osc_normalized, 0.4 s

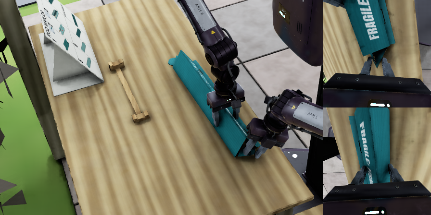R 322 -41 32, 0 0 -100, 100 0 0, 60. L 317 124 35, 40 -18 -90, -82 37 -44, 28. Base. Camera 828 997 1246, -19 -69 -70, -92 37 -11

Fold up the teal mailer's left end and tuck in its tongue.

[0.002, -0.001, -0.001, 0.000, 0.000, 0.000, -0.01, 0.035, -0.035, 0.024, 0.076, 0.225, 0.263, 0.52, 0.000, 0.000, 0.000]
